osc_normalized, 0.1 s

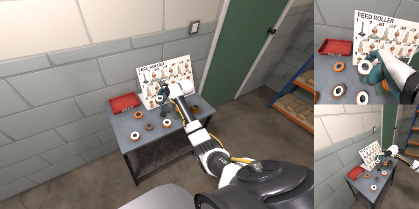R 591 -326 160, 14 40 -91, 94 -34 0, 50, tips 16 13 125, 24 79 125, 5 78 125, -10 43 56, -22 42 51. Base. Head -26 46. Camera 65 -40 753, 61 -30 -73, -45 -90 0

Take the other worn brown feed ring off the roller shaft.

[0.014, 0.050, -0.137, 0.000, 0.000, 0.000, 0.27, 0.000, 0.000, 0.000, 0.000, 0.000, 0.000, 0.000, 0.000, 0.000, 0.000, 0.000, 0.000, 0.000, 0.000, 0.000, 0.000, 0.000, 0.000, 0.000, 0.000]
